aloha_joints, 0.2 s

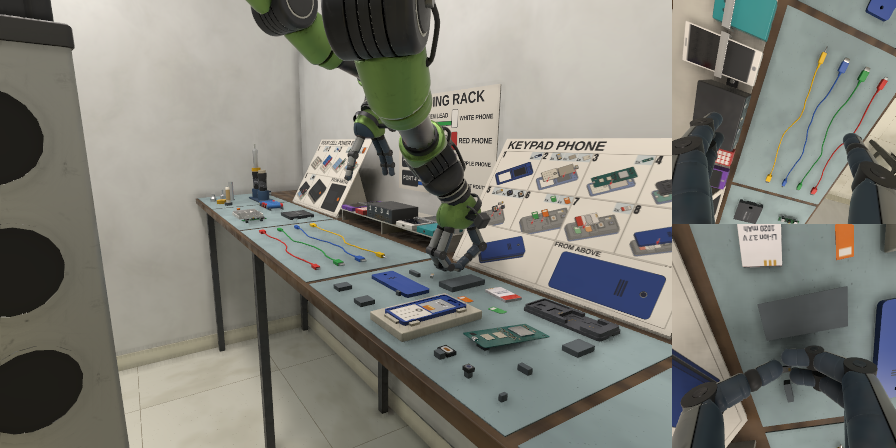R joints -24 19 47 -42 -43 -110, 564 -64 14, 0 0 -100, -93 36 0, 2, tips 0 -10 129, 12 6 130, -12 12 132. L joints 2 48 28 -1 -116 -2, 638 239 186, 0 0 -100, -100 0 0, 126, tips 0 75 145, 12 -74 147, -12 -74 147. Torso joints 816. Base. Camera -132 -477 280, 66 72 -21, 74 -68 -2
[0.028, 0.835, 0.487, -0.020, -2.019, -0.030, 1.00, 0.000, 0.075, 0.145, 0.012, -0.074, 0.147, -0.012, -0.074, 0.147, -0.413, 0.329, 0.819, -0.727, -0.751, -1.916, 0.02, 0.000, -0.010, 0.129, 0.012, 0.006, 0.130, -0.012, 0.012, 0.132, 0.816, 0.000, 0.000, 0.000]

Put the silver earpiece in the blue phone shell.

[0.028, 0.836, 0.485, -0.020, -2.018, -0.030, 1.00, 0.000, 0.075, 0.145, 0.012, -0.074, 0.147, -0.012, -0.074, 0.147, -0.420, 0.281, 0.926, -0.720, -0.862, -1.867, 0.00, 0.000, -0.007, 0.128, 0.012, 0.006, 0.130, -0.012, 0.008, 0.130, 0.816, 0.000, 0.000, 0.000]
